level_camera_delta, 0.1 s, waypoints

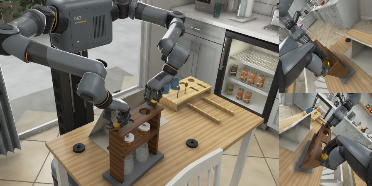R -65 630 838, 0 100 1, 81 0 58, 21, tips 16 26 123, 25 63 124, 6 64 124, -14 43 56. L 82 632 1011, 0 100 0, 82 0 57, 21, tips 17 -27 124, 25 -63 124, 6 -65 124, -14 -43 56. Base. Camera 937, 2 51 86, 100 -3 0

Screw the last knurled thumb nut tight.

R500500500500500500486t508526492i499489496m500488495r500500500 L500500500500507500486t502475492i500511497m500515494r500500500 B500500500
